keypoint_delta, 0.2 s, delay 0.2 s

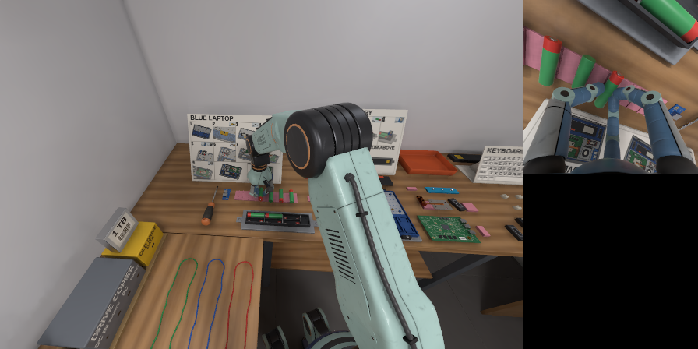R -9 610 516, 0 100 1, -100 0 8, 10, tips 0 -19 146, 6 8 142, -6 9 142. Base. Camera 637, 0 70 72, 100 0 0

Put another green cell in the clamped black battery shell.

R536470468487499491513499507t500515493i491491493m508490493
